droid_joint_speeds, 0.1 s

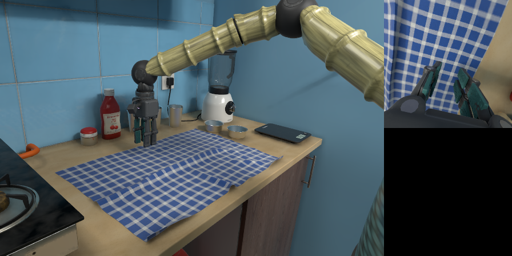R joints 123 20 36 77 -45 -64 -59, 891 -172 884, -1 1 -100, 100 0 -1, 39. Torso joints 511. Camera 177 389 1233, 63 -71 -32, -74 -67 5

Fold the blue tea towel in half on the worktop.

[-0.28, -0.05, 0.04, -0.68, 0.07, -0.24, -0.40, 0.65, -0.002]
